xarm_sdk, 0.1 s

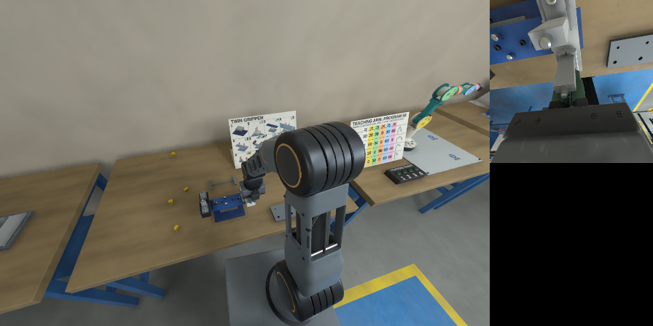R 392 57 146, 0 0 -100, 10 -99 0, 8. Base. Head -10 46. Camera 19 152 763, 68 -12 -72, -17 -98 0
arm.set_servo_cartesian([391.8, 56.6, 146.4, -180.0, 0.0, 6.0])
arm.set_gripper_position(69)
base.move(0.0, 0.0, 0.0)
head.move(-10.0, 46.0)

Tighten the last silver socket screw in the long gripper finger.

arm.set_servo_cartesian([391.3, 59.8, 146.4, -180.0, 0.0, -9.0])
arm.set_gripper_position(0)
head.move(-9.9, 46.0)
